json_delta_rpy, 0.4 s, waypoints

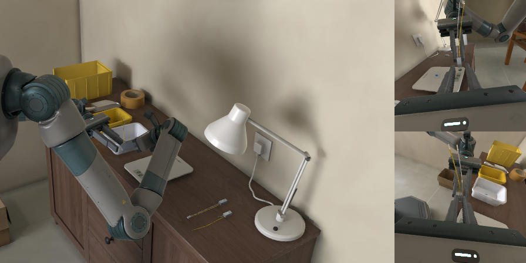R 447 -370 135, 41 71 -57, 87 -49 3, 13. L 466 -336 115, -49 -85 -21, -86 50 0, 30. Camera -1080 -758 1114, 86 8 -50, 14 -99 8

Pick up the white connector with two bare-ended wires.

{"right": {"position": {"x": 6.4, "y": 12.6, "z": 1.4}, "rotation": {"roll": 2.9, "pitch": 0.6, "yaw": -1.0}, "grip": 0.00}, "left": {"position": {"x": -0.1, "y": 0.0, "z": 0.0}}}
